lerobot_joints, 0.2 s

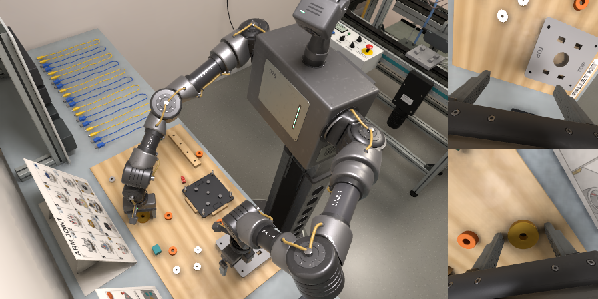R joints 75 -5 -123 42 -57 12 -106, 598 -88 22, -1 0 -100, 94 -33 0, 71. L joints 96 36 -124 123 -61 -12 96, 408 260 156, 0 0 -100, -97 -24 0, 110. Torso joints 905. Base. Camera 715 571 1250, -35 -51 -79, -87 49 7
{"right_j1.pos": 74.7, "right_j2.pos": -4.8, "right_j3.pos": -123.4, "right_j4.pos": 41.5, "right_j5.pos": -57.0, "right_j6.pos": 12.3, "right_j7.pos": -106.4, "right_grip.pos": 65, "left_j1.pos": 95.9, "left_j2.pos": 36.3, "left_j3.pos": -124.1, "left_j4.pos": 123.3, "left_j5.pos": -61.2, "left_j6.pos": -12.2, "left_j7.pos": 96.2, "left_grip.pos": 100, "t1.pos": 904.5, "forward.pos": 0.0, "left.pos": 0.0, "turn_left.pos": 0.0}

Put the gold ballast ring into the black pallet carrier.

{"right_j1.pos": 74.8, "right_j2.pos": -4.8, "right_j3.pos": -123.4, "right_j4.pos": 41.5, "right_j5.pos": -57.0, "right_j6.pos": 12.3, "right_j7.pos": -106.4, "right_grip.pos": 29, "left_j1.pos": 95.9, "left_j2.pos": 36.4, "left_j3.pos": -124.1, "left_j4.pos": 123.3, "left_j5.pos": -61.2, "left_j6.pos": -12.1, "left_j7.pos": 96.1, "left_grip.pos": 100, "t1.pos": 904.6, "forward.pos": 0.0, "left.pos": 0.0, "turn_left.pos": 0.0}
